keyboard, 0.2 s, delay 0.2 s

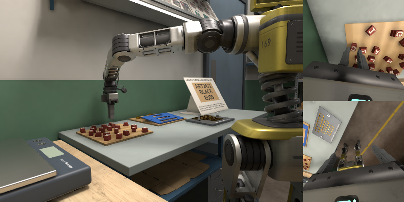R 556 -147 986, 0 100 0, 100 0 -4, 110. L -211 167 967, 0 100 0, 48 0 -88, 23. Base. Camera 227, 0 9 100, 100 2 0

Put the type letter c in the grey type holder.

L> f4
